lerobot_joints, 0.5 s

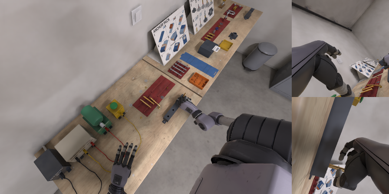R joints -41 36 73 -129 -48 104, 248 -531 865, 56 -80 -24, 83 53 16, 13, tips 16 27 108, 23 66 109, 5 43 74, -11 40 66, -27 38 59. L joints -28 -9 116 94 -75 -95, 275 -41 994, 31 -85 -43, -15 40 -90, 96, tips 15 12 123, 26 -105 124, 5 -106 125, -16 -106 122, -40 -102 103. Torso joints 576. Base. Head -52 63. Camera 199 -49 1669, 28 -36 -89, -78 -62 0
{"right_j1.pos": -41.2, "right_j2.pos": 36.1, "right_j3.pos": 73.2, "right_j4.pos": -129.2, "right_j5.pos": -48.4, "right_j6.pos": 104.4, "right_grip.pos": 13, "right_thumb_x.pos": 15.8, "right_thumb_y.pos": 26.9, "right_thumb_z.pos": 108.3, "right_index_x.pos": 22.6, "right_index_y.pos": 65.9, "right_index_z.pos": 109.4, "right_middle_x.pos": 5.0, "right_middle_y.pos": 43.3, "right_middle_z.pos": 74.3, "right_ring_x.pos": -11.3, "right_ring_y.pos": 40.2, "right_ring_z.pos": 65.7, "right_little_x.pos": -27.1, "right_little_y.pos": 37.9, "right_little_z.pos": 59.4, "left_j1.pos": -28.1, "left_j2.pos": -9.5, "left_j3.pos": 116.4, "left_j4.pos": 94.5, "left_j5.pos": -74.8, "left_j6.pos": -95.3, "left_grip.pos": 100, "left_thumb_x.pos": 15.0, "left_thumb_y.pos": 12.0, "left_thumb_z.pos": 123.1, "left_index_x.pos": 25.9, "left_index_y.pos": -105.4, "left_index_z.pos": 124.4, "left_middle_x.pos": 5.0, "left_middle_y.pos": -106.2, "left_middle_z.pos": 125.3, "left_ring_x.pos": -16.1, "left_ring_y.pos": -106.3, "left_ring_z.pos": 121.7, "left_little_x.pos": -39.7, "left_little_y.pos": -102.0, "left_little_z.pos": 103.2, "t1.pos": 575.6, "forward.pos": 0.0, "left.pos": 0.0, "turn_left.pos": 0.0, "pan.pos": -51.6, "tilt.pos": 63.0}

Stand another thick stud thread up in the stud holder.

{"right_j1.pos": -45.8, "right_j2.pos": 36.0, "right_j3.pos": 79.4, "right_j4.pos": -125.4, "right_j5.pos": -49.0, "right_j6.pos": 99.6, "right_grip.pos": 13, "right_thumb_x.pos": 15.4, "right_thumb_y.pos": 27.5, "right_thumb_z.pos": 108.3, "right_index_x.pos": 22.8, "right_index_y.pos": 65.9, "right_index_z.pos": 109.4, "right_middle_x.pos": 5.0, "right_middle_y.pos": 43.3, "right_middle_z.pos": 74.4, "right_ring_x.pos": -11.4, "right_ring_y.pos": 40.3, "right_ring_z.pos": 65.8, "right_little_x.pos": -27.1, "right_little_y.pos": 37.8, "right_little_z.pos": 59.5, "left_j1.pos": -28.1, "left_j2.pos": -9.5, "left_j3.pos": 116.4, "left_j4.pos": 94.4, "left_j5.pos": -74.8, "left_j6.pos": -95.3, "left_grip.pos": 100, "left_thumb_x.pos": 15.0, "left_thumb_y.pos": 11.9, "left_thumb_z.pos": 123.1, "left_index_x.pos": 25.9, "left_index_y.pos": -105.4, "left_index_z.pos": 124.4, "left_middle_x.pos": 5.0, "left_middle_y.pos": -106.2, "left_middle_z.pos": 125.3, "left_ring_x.pos": -16.1, "left_ring_y.pos": -106.3, "left_ring_z.pos": 121.7, "left_little_x.pos": -39.7, "left_little_y.pos": -102.0, "left_little_z.pos": 103.2, "t1.pos": 575.6, "forward.pos": 0.0, "left.pos": 0.1, "turn_left.pos": 0.0, "pan.pos": -51.6, "tilt.pos": 63.0}
